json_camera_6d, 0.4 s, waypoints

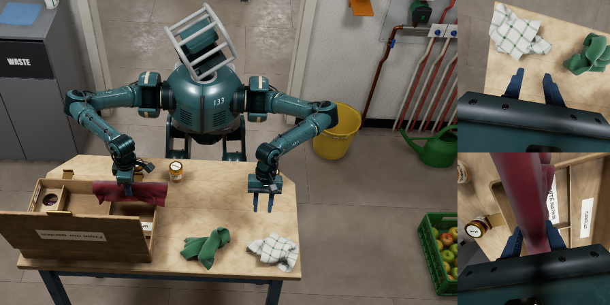R -338 118 1781, -3 66 75, -3 75 -66, 42. L 114 187 1756, -5 87 48, -100 -5 0, 36. Base. Camera 1586, 3 -66 -75
{"right": {"position": [-0.338, 0.118, 1.781], "rotation": [0.999, 0.042, 0.005, -0.028, 0.749, -0.662], "gripper": 0.042}, "left": {"position": [0.114, 0.187, 1.756], "rotation": [-0.020, 0.483, -0.876, -0.999, -0.050, -0.005], "gripper": 0.036}, "base": [0.000, 0.000, 0.000]}

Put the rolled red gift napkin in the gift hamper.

{"right": {"position": [-0.338, 0.117, 1.781], "rotation": [0.999, 0.042, 0.005, -0.028, 0.750, -0.661], "gripper": 0.036}, "left": {"position": [0.114, 0.187, 1.756], "rotation": [-0.020, 0.482, -0.876, -0.999, -0.051, -0.005], "gripper": 0.036}, "base": [0.001, -0.002, 0.000]}
